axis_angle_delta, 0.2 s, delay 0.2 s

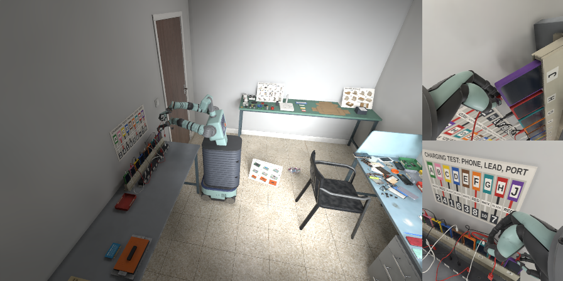R 574 213 1153, 4 58 -81, 100 0 5, 0, tips 15 32 91, 16 43 92, 6 37 56. L 683 87 949, 13 94 -32, -99 11 -8, 0, tips 12 -32 103, 18 -45 106, 4 -46 105. Base. Camera -231 1957 2147, 14 -82 -55, -99 -17 -1

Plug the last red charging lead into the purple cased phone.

right position: 0.1 0.1 -0.1; rotation: -0.64 0.77 -0.03 0.1; gripper: 0.0; thumb: 0.0 0.3 -0.2; index: 0.1 -0.4 -0.3; middle: 0.0 0.0 0.0
left position: -0.1 0.2 -0.9; rotation: -0.54 0.84 0.06 0.4; gripper: 0.0; thumb: 0.5 -2.9 -1.6; index: -0.2 2.2 -1.2; middle: 0.0 1.1 -0.6
base: 0.0 0.0 0.0
